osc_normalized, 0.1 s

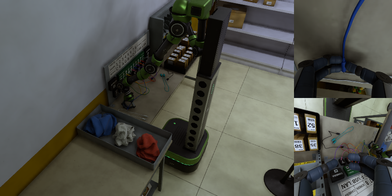R 299 -323 366, 11 46 -88, -24 87 43, 22, tips 0 -20 130, 12 18 131, -12 19 130. L 426 346 -1, 2 17 -99, -100 -7 -4, 5, tips 0 13 126, 12 -10 128, -12 -9 130. Base. Camera -442 1606 1490, 35 -65 -67, -88 -48 1

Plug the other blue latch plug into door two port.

[0.000, 0.000, 0.000, 0.000, 0.000, 0.000, 0.66, 0.000, 0.000, 0.000, 0.000, 0.000, 0.000, 0.000, 0.000, 0.000, 0.005, 0.003, 0.005, 0.000, 0.000, 0.000, 1.00, 0.000, 0.000, 0.000, 0.000, 0.000, 0.000, 0.000, 0.000, 0.000, 0.000, 0.000, 0.000]
